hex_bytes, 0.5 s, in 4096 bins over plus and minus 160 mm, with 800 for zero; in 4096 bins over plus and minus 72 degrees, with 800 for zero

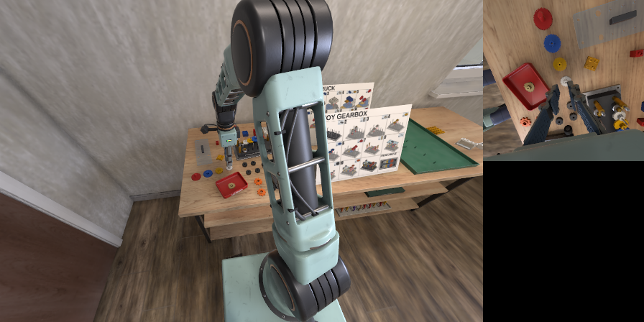R -59 537 492, -1 100 -1, -26 1 97, 22. Base. Head -8 48. Camera 604, 0 74 67, 100 0 0

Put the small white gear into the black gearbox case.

7FB8259267FD7FC800D76800800800800800
